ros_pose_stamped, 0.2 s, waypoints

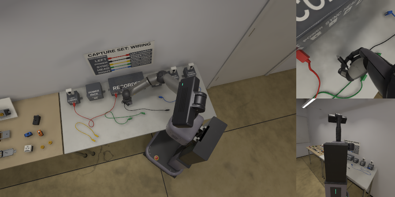R 529 6 43, 42 49 -76, -53 -55 -64, 0, tips 17 30 89, 15 48 91, 5 38 53, -8 36 47. Base. Camera 64 347 1514, 21 -31 -93, -81 -59 1
pose: {position: {x: 0.5285, y: 0.0056, z: 0.0432}, orientation: {x: -0.873, y: 0.346, z: -0.114, w: 0.324}}
gripper: {position: 0.0000}
thumb: {thumb_x: 0.0169, thumb_y: 0.0301, thumb_z: 0.0894}
index: {index_x: 0.0155, index_y: 0.0477, index_z: 0.0909}
middle: {middle_x: 0.0054, middle_y: 0.0375, middle_z: 0.0529}
ring: {ring_x: -0.0084, ring_y: 0.0358, ring_z: 0.0474}
base: {forward: 0.0000, left: 0.0000, turn_left: 0.000}

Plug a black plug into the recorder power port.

pose: {position: {x: 0.5287, y: 0.0055, z: 0.0432}, orientation: {x: -0.873, y: 0.346, z: -0.114, w: 0.323}}
thumb: {thumb_x: 0.0183, thumb_y: 0.0464, thumb_z: 0.0800}
index: {index_x: 0.0194, index_y: 0.0320, index_z: 0.0794}
middle: {middle_x: 0.0054, middle_y: 0.0371, middle_z: 0.0532}
ring: {ring_x: -0.0084, ring_y: 0.0355, ring_z: 0.0476}
base: {forward: -0.0003, left: -0.0001, turn_left: 0.000}
